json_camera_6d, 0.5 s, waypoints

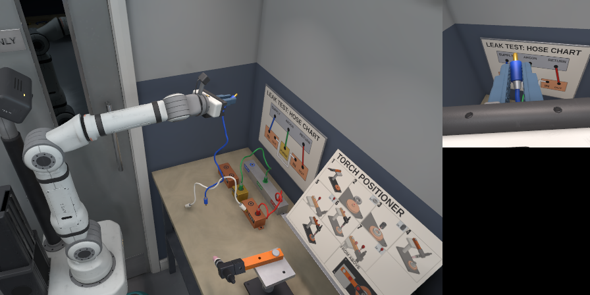R 29 -159 1134, 71 -20 68, 68 48 -56, 15. Camera 1975, 4 -78 -62
{"arm": {"position": [0.029, -0.159, 1.134], "rotation": [0.209, -0.855, -0.474, 0.677, 0.476, -0.561], "gripper": 0.015}}

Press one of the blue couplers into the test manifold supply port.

{"arm": {"position": [0.020, -0.249, 1.025], "rotation": [0.032, -0.775, -0.631, 0.679, 0.480, -0.555], "gripper": 0.000}}
